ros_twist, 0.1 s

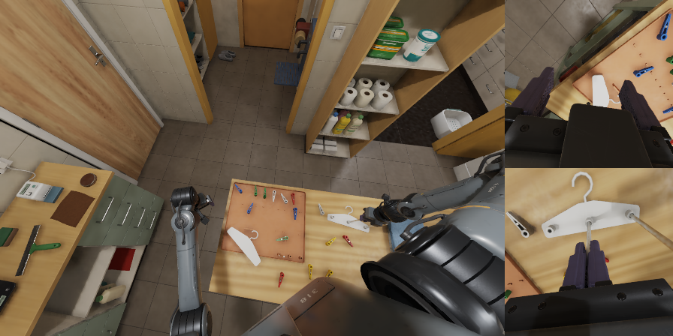R 23 -575 160, 0 0 -100, -75 -67 0, 7. L 453 96 266, 0 0 -100, 0 -100 0, 94. Base. Camera 211 -30 1042, 35 -21 -91, -51 -86 0

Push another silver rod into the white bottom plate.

right_twist: {linear: {x: 0.001, y: 0.000, z: -0.020}, angular: {x: 0.00, y: 0.00, z: 0.00}}
right_gripper: {position: 0.000}
left_twist: {linear: {x: 0.000, y: 0.000, z: 0.000}, angular: {x: 0.00, y: 0.00, z: 0.00}}
left_gripper: {position: 0.094}
cmd_vel: {linear: {x: 0.000, y: 0.000}, angular: {z: 0.00}}
